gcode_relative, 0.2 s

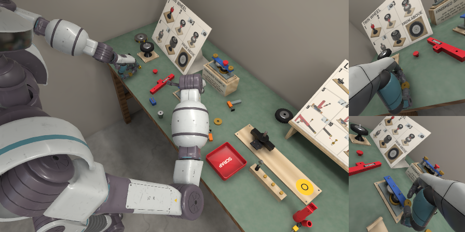R 679 77 916, 0 -1 -100, 87 49 0, 13, tips 24 35 133, 26 82 135, 9 54 92. L 511 470 855, 0 0 -100, -96 -27 0, 6, tips 24 -39 132, 26 -77 135, 9 -55 79. Base. Camera 153 -546 1855, 33 50 -80, 84 -55 0

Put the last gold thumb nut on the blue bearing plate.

T1 G91 G1 X-0.4 Y-1.3 Z30.1 A1.4 B-3.7 C-1.5 S15.1
T1 M100 (thumb) -1.0 -1.0 0.0
T1 M100 (index) -1.0 1.0 0.0
T2 G91 G1 X3.4 Y-5.6 Z34.3 A1.7 B-3.1 C-1.3 S0.0
